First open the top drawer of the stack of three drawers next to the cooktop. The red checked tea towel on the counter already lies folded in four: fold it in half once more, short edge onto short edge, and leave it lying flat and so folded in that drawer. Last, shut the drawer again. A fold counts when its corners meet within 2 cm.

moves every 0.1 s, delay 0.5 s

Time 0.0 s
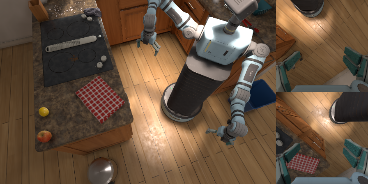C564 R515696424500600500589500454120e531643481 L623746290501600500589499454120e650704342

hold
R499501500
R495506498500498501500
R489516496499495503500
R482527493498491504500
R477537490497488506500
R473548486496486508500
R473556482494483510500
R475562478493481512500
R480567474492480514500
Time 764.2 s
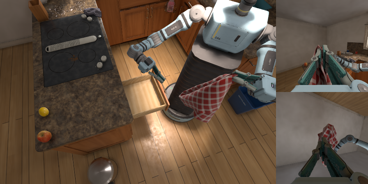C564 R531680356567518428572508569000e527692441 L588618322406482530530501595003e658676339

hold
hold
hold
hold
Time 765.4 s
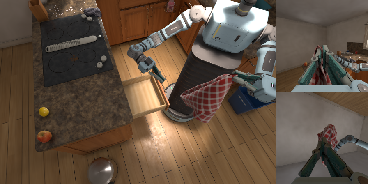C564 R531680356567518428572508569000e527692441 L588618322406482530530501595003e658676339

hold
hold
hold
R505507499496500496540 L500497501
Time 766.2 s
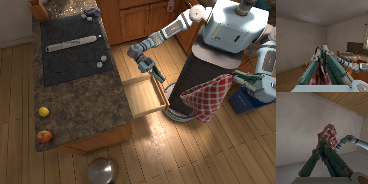C564 R531680356567518428572508569000e527692441 L588618322406482530530501595003e658676339

R513520495491501490500 L500492501
R515520495490501489500 L500491502500500501500
R516519495490501489500 L500491502500500502500
R516517495490501489500 L499492501501500502500
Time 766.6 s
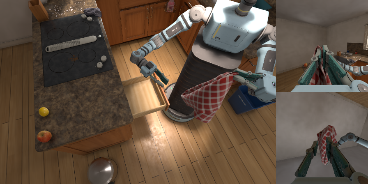C564 R535686354568503427573507568035e531697443 L587616322406482530530501595003e657674339

R517515494490501489500 L499492501501500502500
R518511493489501490500 L500492501
R518507492490501491500 L500492502500500502500
R519502492490501491500 L499492501
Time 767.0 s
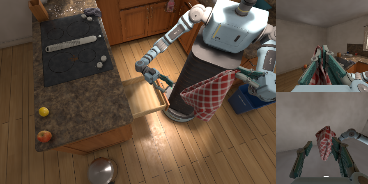C564 R541695352565481427575505566060e539706442 L587612322407480530530501595003e656673338

R519499492490501491500 L499492501
R519498492490501492500 L500493502501499501500
R518498492490501493500 L500493502501499502500
R517497493491501493500 L500492502
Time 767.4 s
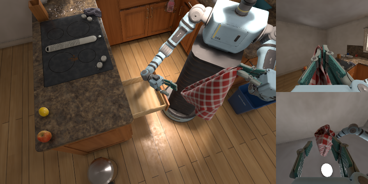C564 R548700349560460431577503564060e549712437 L587609323407478529530501595003e655671338

R515497494493500494500 L500492502500501502500
R510498497496500496500 L500495501
hold
hold
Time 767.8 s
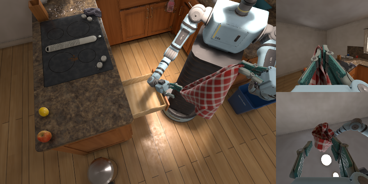C564 R556700346552442437578503562060e558714430 L586606323407476529529500596003e654670338

hold
hold
R500500500
hold
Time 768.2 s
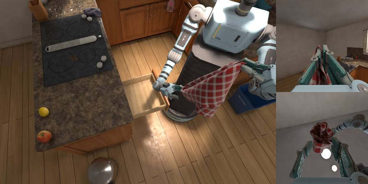C564 R561699344546433443579502561060e564714424 L586603323408474529530501595003e654668338

R499497498501498501490
R497492495502495501500
R495488493504492500500
R494486492504491500500
R496486492504491500500
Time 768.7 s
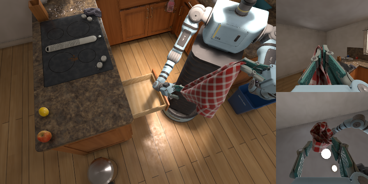C564 R561699344547433442579502561060e564714424 L586603324408474529530501595003e654669338

R498488492504492501500
R500489493503494501500
R501491495501497500500
R502492495500499499500
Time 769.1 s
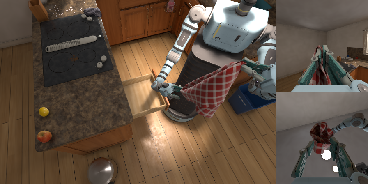C564 R559696341552435444573500568050e560711421 L586603324408474529530501595003e654669338

R503494496
R504494496499499499500
R505495496
R505494495
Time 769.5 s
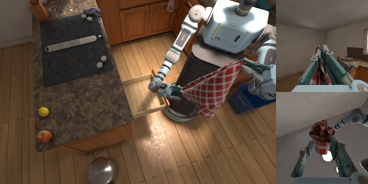C564 R559691338558438447566498575050e557708417 L586604324408474529530501595003e654669338

R505494496499500499500
R505495497499499499500
R505495497
R504496497
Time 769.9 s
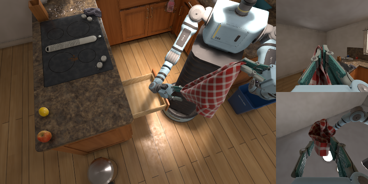C564 R560688337558437448565497576050e558707415 L586603324408474529530501595003e654669338

hold
R501499500
hold
hold
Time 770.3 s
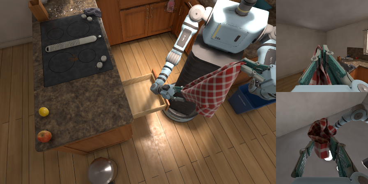C564 R562686335558436450564497577050e559707414 L586603324408474529530501595003e654669338

hold
hold
hold
hold
R500498500
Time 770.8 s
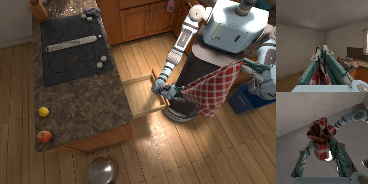C564 R563685334558436450564497577050e560707413 L586603324408474529530501595003e654669338

R501495500
hold
hold
R500500500
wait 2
R500499500500500500490
R500499501500500500490
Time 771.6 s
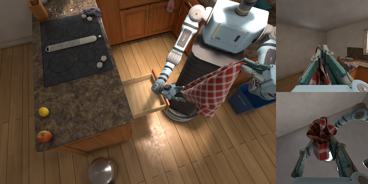C564 R563684334558436450564497577050e560707414 L586603324408474529530501595003e654669338

R500500501500500500490
R500500501500500500490
R500500500500500500490
R500500500500500500490
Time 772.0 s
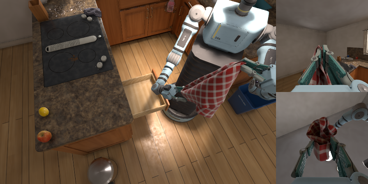C564 R563684333558436450564497577050e560707413 L586603324408474529530501595003e654669338

R501500500500500500490
R501499500500500500490
R500500500500500500491
R500500501500500500493
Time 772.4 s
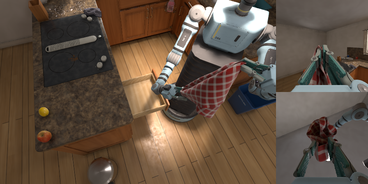C564 R563684334558436450564497577031e560707413 L586603324408474529530501595003e654669338

hold
hold
hold
hold
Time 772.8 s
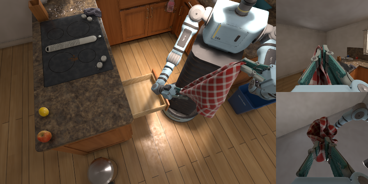C564 R563684333558436450564497577013e560707413 L586604324408474529530501595003e654669338

hold
hold
hold
hold
